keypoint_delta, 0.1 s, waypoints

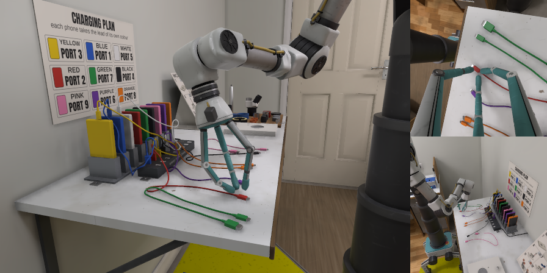R 64 259 553, 29 94 -17, -80 34 50, 16, tips 0 -20 199, 10 6 199, -10 6 199. Base. Camera 286, 0 25 97, 100 2 0

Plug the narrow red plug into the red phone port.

R501500500495502503502499498t500502500i499500500m499500500 B500500500
